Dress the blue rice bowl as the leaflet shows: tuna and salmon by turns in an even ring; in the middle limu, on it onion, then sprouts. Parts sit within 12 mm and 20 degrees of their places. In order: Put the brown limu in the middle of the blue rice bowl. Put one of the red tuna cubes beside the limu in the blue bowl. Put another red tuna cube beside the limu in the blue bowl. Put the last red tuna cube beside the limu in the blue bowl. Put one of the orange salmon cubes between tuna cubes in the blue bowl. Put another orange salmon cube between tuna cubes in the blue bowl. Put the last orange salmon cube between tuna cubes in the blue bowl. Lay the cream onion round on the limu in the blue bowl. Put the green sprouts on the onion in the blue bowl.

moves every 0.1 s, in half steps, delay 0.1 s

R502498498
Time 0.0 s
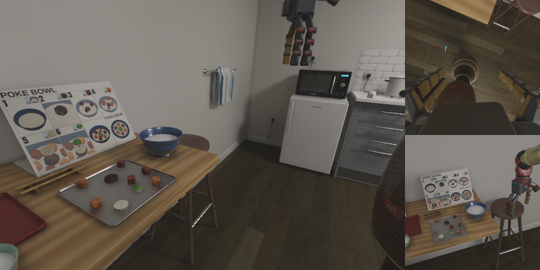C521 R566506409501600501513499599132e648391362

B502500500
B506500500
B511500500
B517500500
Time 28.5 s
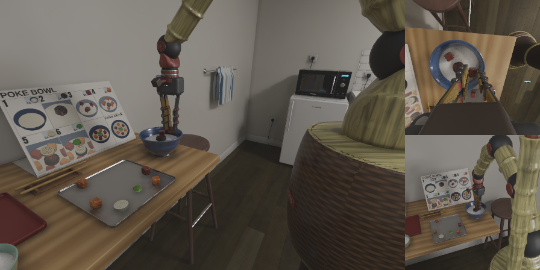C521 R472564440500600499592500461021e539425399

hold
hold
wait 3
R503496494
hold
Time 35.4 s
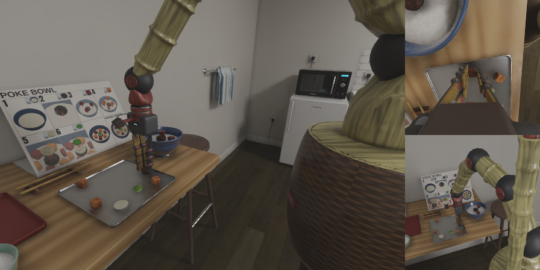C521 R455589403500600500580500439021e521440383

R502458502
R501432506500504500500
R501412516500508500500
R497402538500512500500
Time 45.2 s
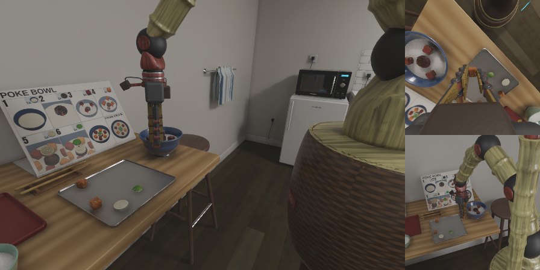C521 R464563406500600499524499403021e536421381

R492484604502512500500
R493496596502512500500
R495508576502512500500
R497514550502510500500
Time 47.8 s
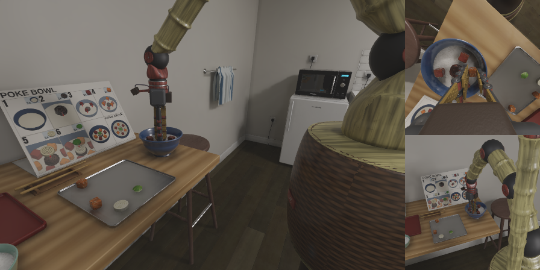C521 R462574432500600500512500401021e531432397

hold
hold
hold
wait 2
R502480498
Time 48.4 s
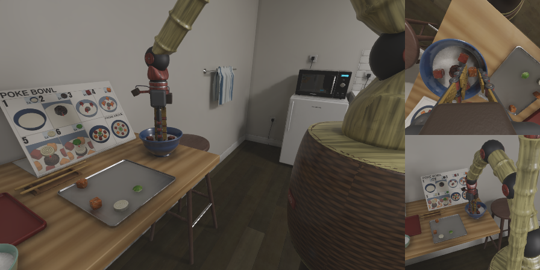C521 R462574432500600499512500401027e531432398

R501466496502498500500
R498458487502494500500
R493464472500488500510
R483472448500482500500
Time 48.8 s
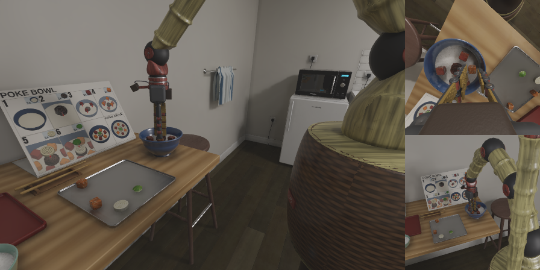C521 R462569432499600500514500401027e533429396

R472480426500476500500
R465486409500474500500
R463490400500474500500
R463494398500476500500
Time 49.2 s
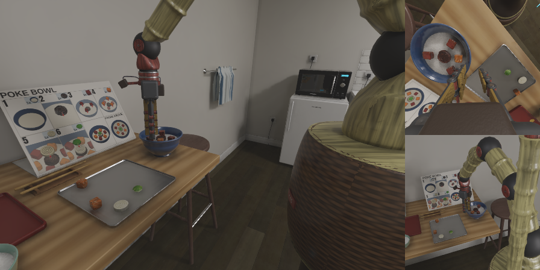C521 R456565418499600500529500404037e531427388

R463498398498474500500
R463502398498474500500
R463504400498474500500
R462508402500474502500
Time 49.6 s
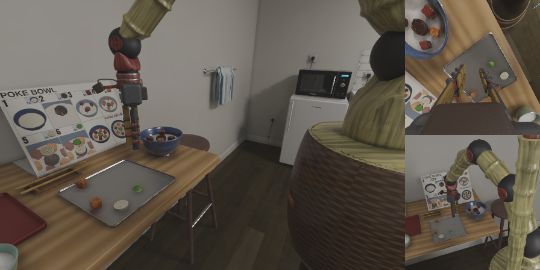C521 R447565396500600500547500412037e527428377

R464514402500474502500
R464516402498476502500
R466522405498476500500
R468530417498474502500
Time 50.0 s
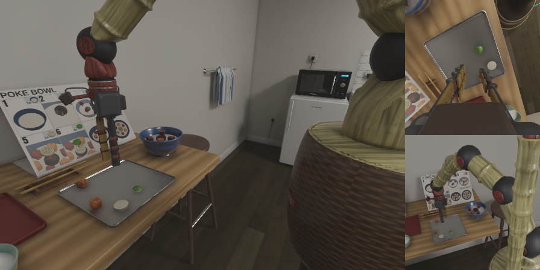C521 R439568375500600501563501422037e521432367

R473538432498474502500
R485538459498480502500
R493530481500486502500
R499516496
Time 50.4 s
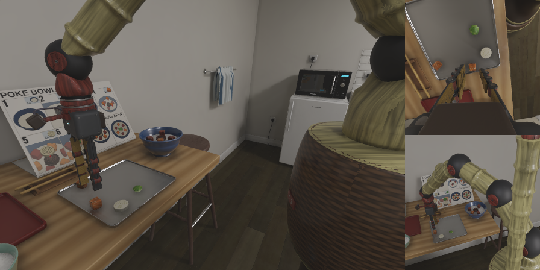C521 R433576360500600500576500435037e515440359

R502502500
hold
hold
hold
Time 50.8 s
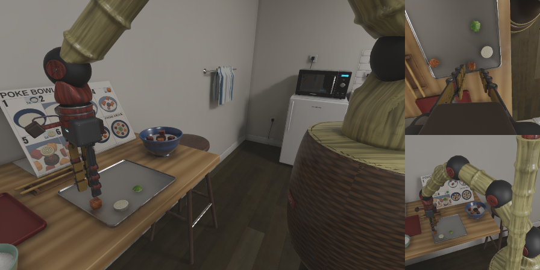C521 R432579359500600500578501437037e514442358

hold
hold
R503496505
R503496507
hold
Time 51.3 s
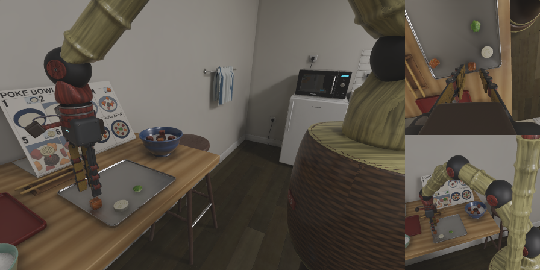C521 R432579359500600500577501437037e514442359

hold
hold
R503506507
R503520509
R503532509
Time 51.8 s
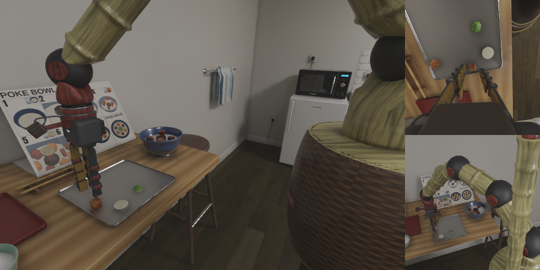C521 R432580360500600500577501437037e514442359

R501536504
R504532503
R504522501
R502508502
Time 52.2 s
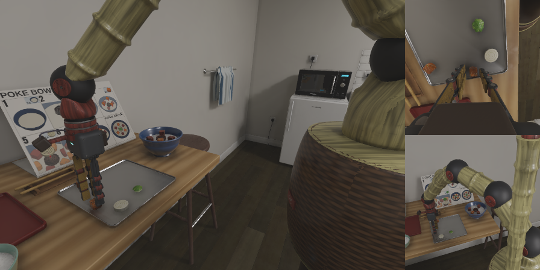C521 R432588361500600500577500437037e511447360

R504500503
hold
hold
R502498500498502500481
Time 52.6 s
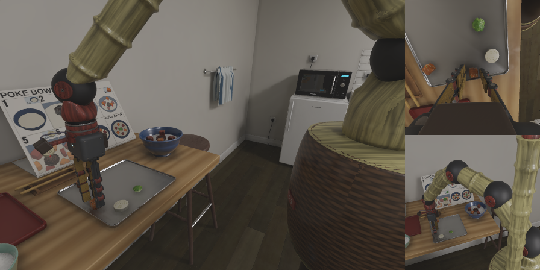C521 R432589361500600500577501437037e511448360

hold
R502496502500500500500
hold
hold
